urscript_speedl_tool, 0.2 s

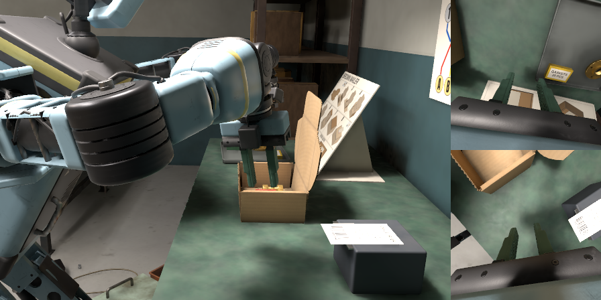R 71 256 752, 18 98 10, 93 -13 -35, 30. L 138 275 1255, 15 99 0, 1 0 100, 43. Base. Camera 1253, 0 26 97, 100 -1 0

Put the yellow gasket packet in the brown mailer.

speedl(in_tool([0.000, 0.000, 0.000, 0.00, 0.00, 0.00]), a=5) # right
rq_move(185) # right
speedl(in_tool([-0.049, 0.221, 0.008, 0.01, 0.01, -0.07]), a=5) # left
rq_move(155) # left
set_base([0.000, 0.000, 0.00])
